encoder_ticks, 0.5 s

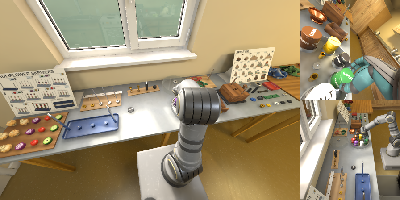R joints -11 12 -30 122 -36 61 122, 338 -198 69, 0 0 -100, -49 -87 0, 38, tips 13 13 105, 18 64 105, 4 63 105. Torso joints 447. Base. Camera 16 143 636, 64 -13 -75, -20 -98 0
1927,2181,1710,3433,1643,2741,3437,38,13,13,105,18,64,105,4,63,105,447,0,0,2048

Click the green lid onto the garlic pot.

1926,2182,1711,3435,1640,2736,3437,44,13,9,104,18,67,105,4,66,105,447,0,0,2048
